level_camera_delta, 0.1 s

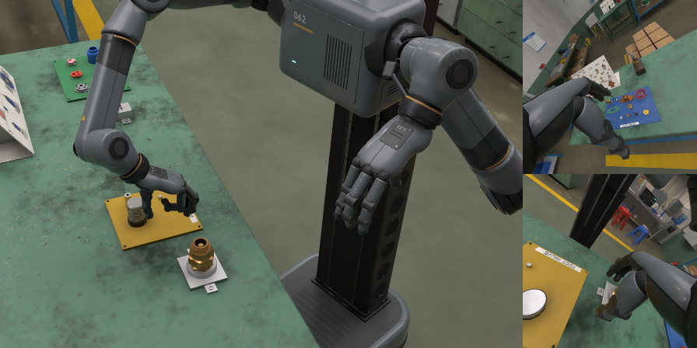R -179 990 1100, 0 100 -1, 97 0 23, 62, tips 16 7 124, 27 86 125, 6 86 124, -13 40 67. L 183 676 787, 0 100 0, 73 0 68, 96, tips 17 13 122, 29 -106 123, 6 -107 125, -18 -107 121. Base. Camera 1106, 1 63 78, 100 -2 0

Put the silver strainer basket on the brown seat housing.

R488501511501442500501t500499500i500500500m500500500r500500499 L500500500 B500500500
